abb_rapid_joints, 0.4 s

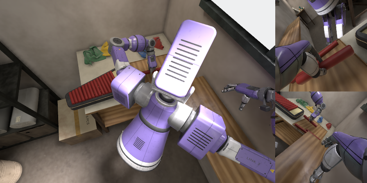R joints 70 93 -17 125 125 -79 -24, 331 -270 372, 0 0 -100, 47 88 0, 96, tips 15 -12 123, 21 106 124, 4 106 125, -13 107 122. L joints 112 60 -108 86 127 -80 -110, 419 284 115, 0 0 -100, 60 80 0, 10, tips 15 -29 124, 15 -65 125, 7 -44 63, -10 -42 56. Torso joints 456. Base. Camera -229 -63 1006, 41 30 -86, 60 -80 0
T_ROB_R: MoveAbsJ [69.7,93.3,-17.2,124.6,125.1,-78.8,-23.8], vmax, fine, tool0;
T_ROB_R: g_MoveTo 96.0;
T_ROB_R: Set_thumb [15.0,-12.0,123.1];
T_ROB_R: Set_index [21.1,105.7,124.2];
T_ROB_R: Set_middle [4.0,106.2,125.3];
T_ROB_R: Set_ring [-12.5,106.7,121.6];
T_ROB_L: MoveAbsJ [111.5,60.2,-108.5,86.0,127.2,-80.3,-110.5], vmax, fine, tool0;
T_ROB_L: g_MoveTo 10.3;
T_ROB_L: Set_thumb [14.8,-29.3,124.2];
T_ROB_L: Set_index [15.0,-64.9,125.1];
T_ROB_L: Set_middle [6.6,-44.3,63.3];
T_ROB_L: Set_ring [-9.9,-42.4,56.5];
Set_torso [455.7];
Set_base [0.0,0.0,0.0];

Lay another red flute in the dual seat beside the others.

T_ROB_L: MoveAbsJ [114.0,69.0,-108.2,94.6,123.5,-74.8,-97.9], vmax, fine, tool0;
T_ROB_L: g_MoveTo 0.0;
T_ROB_L: Set_thumb [16.1,-37.4,122.4];
T_ROB_L: Set_index [16.2,-57.0,123.0];
T_ROB_L: Set_middle [6.6,-44.4,63.2];
T_ROB_L: Set_ring [-9.9,-42.4,56.4];
Set_base [-0.3,0.0,0.0];
